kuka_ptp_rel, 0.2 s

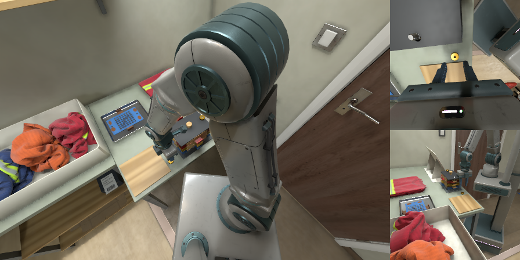R joints -59 18 0 134 0 28 106, 240 302 87, 0 0 -100, -74 -68 0, 40. Torso joints 505. Base. Head 6 57. Camera -7 158 702, 54 5 -84, 10 -100 0

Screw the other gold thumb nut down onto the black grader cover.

PTP_REL {A1 -0.26, A2 4.02, A3 -0.16, A4 0.27, A5 0.07, A6 -4.16, A7 0.10}
